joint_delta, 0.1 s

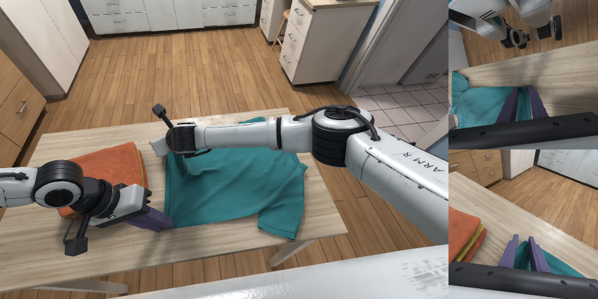R joints 66 2 -99 68 -152 45 66, 603 120 819, 62 34 -70, 48 -88 0, 26. L joints 87 54 -123 123 82 -39 65, 317 123 822, -5 -43 -90, 0 90 -43, 26. Torso joints 400. Base. Head -8 54. Camera 142 -11 1359, 58 -8 -81, -14 -99 0

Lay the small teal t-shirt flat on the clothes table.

R514509506520517514491502 L519521505516518480483502 B500500500
